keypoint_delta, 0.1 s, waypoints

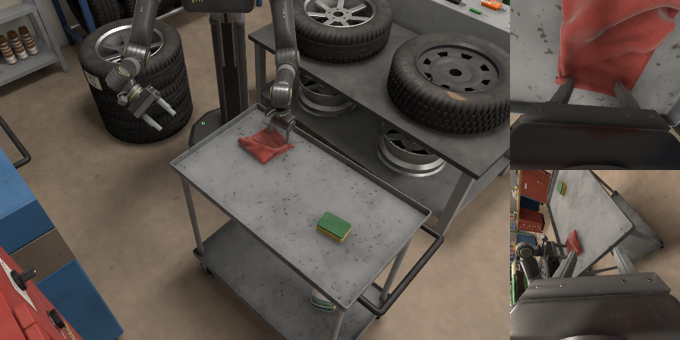R -347 1053 1156, 71 62 -34, -70 68 -22, 70. L 61 1201 1214, -1 100 0, -74 -1 67, 77. Camera 2001, -2 76 66, 100 3 0

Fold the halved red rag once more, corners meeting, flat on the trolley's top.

R500500499496503501502497502 L499502502497499504504500498
